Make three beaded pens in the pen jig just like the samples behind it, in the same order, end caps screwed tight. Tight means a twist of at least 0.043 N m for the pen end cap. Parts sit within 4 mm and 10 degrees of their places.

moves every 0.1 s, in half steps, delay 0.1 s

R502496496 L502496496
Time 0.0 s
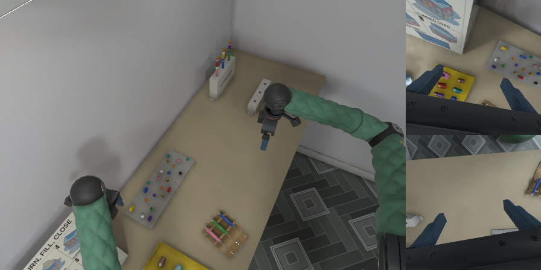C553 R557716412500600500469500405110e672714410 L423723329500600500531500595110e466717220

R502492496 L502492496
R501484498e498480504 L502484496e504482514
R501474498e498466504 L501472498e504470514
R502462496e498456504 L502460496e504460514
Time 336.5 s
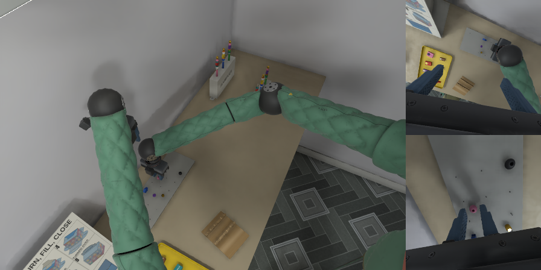C553 R445775399500600500589500455025e563677426 L440678365500600500531500595110e483672256

R502510496
R503502499
hold
R501496498500500500486
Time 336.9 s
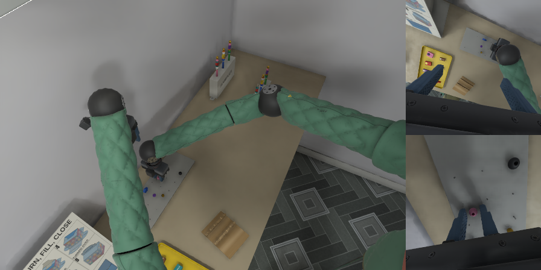C553 R445778399500600500589501455025e563679425 L441678366500600500531500595110e483672256

hold
hold
hold
R504494497
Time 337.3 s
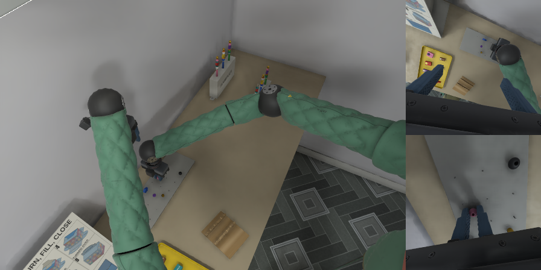C553 R445777399500600500589500455015e563679425 L440678365500600500531500595110e483672256

R504476497
R501456498
R501448498
R502456496
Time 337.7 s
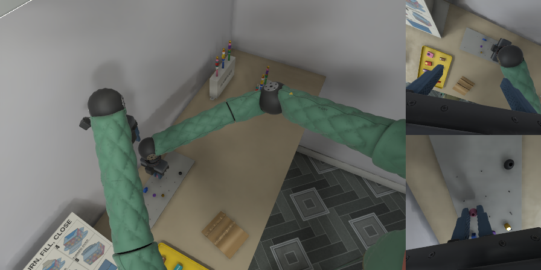C553 R445772399499600500589501455015e564677426 L441678366500600500531500595110e483672256

R501472498
hold
hold
hold
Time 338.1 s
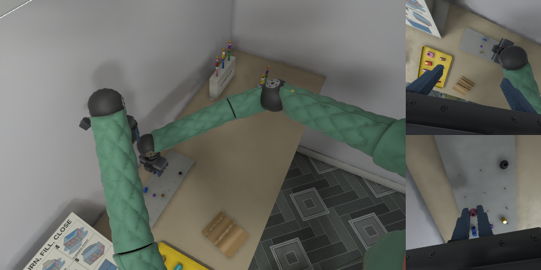C553 R445767399500600500589500455015e564675427 L440678365500600500531500595110e483672256

R520492513e500498500
R541486529
R559478547
R571476558
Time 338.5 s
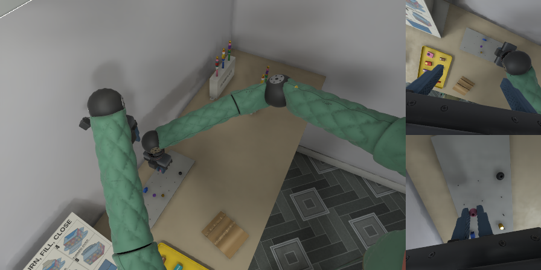C553 R451766403499600500589501455015e568673431 L440678366500600500531500595110e483672256

R576474565
R576476561e558488535
R576474561e561482535
R577472564e562482533
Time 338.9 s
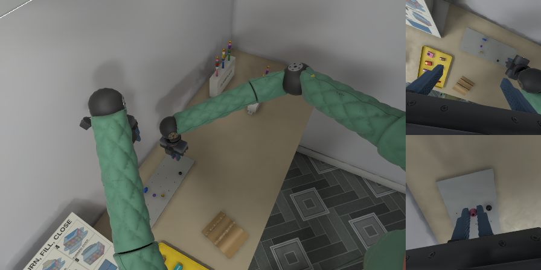C553 R467761418499600500589501455015e585669442 L441678366500600500531500595110e483672256

R577474564e562486528
R578476562e561486526
R576476561e558484522
R577476564
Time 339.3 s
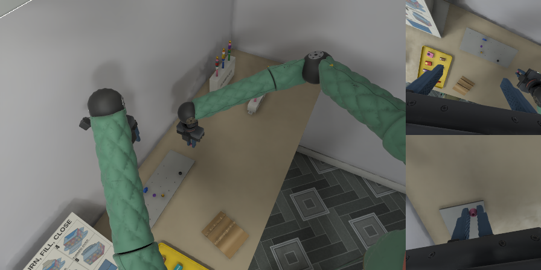C553 R484756432499600500589501455015e603663451 L441678365500600500531500595110e483672256

R578476562
R579476560
R576474561
R575472563
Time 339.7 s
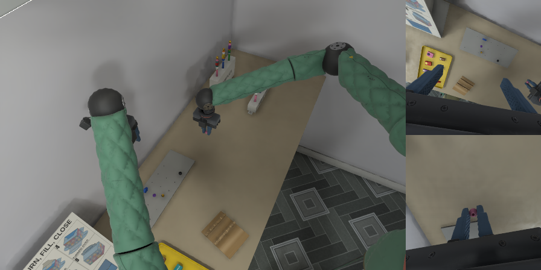C553 R501752446499600500589501455015e620658456 L441678366500600500531500595110e483672256

R578472566
R577474564e553476508
R577474564
R575472563
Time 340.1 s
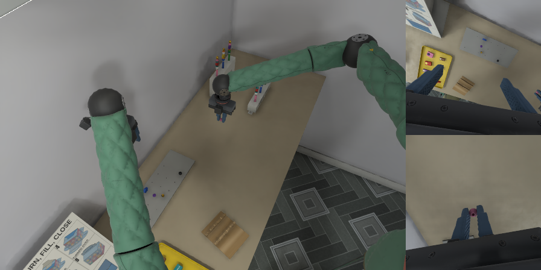C553 R518747461499600500589501455015e637652458 L441678366500600500531500595110e483672256

R577474564
R576476561
R575476563
R575474563
